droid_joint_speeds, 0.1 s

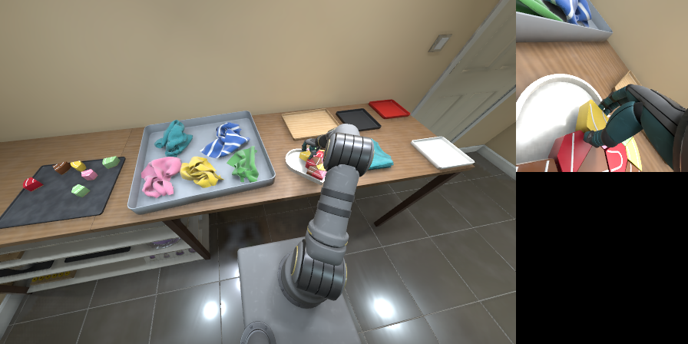R joints 27 43 -6 85 54 35 -83, 566 -204 53, 1 0 -100, 98 21 1, 37, tips 13 13 105, 18 63 106, 4 62 106. Torso joints 562. Base. Head -10 52. Camera 14 145 677, 61 -11 -79, -17 -98 0

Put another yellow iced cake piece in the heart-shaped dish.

[0.00, 0.00, 0.00, 0.00, 0.00, 0.00, 0.00, 0.52, 0.000, -0.016, -0.001, 0.000, 0.012, 0.001, 0.000, 0.016, 0.001, 0.000, 0.000, 0.000, 0.00, 0.00, 0.00]
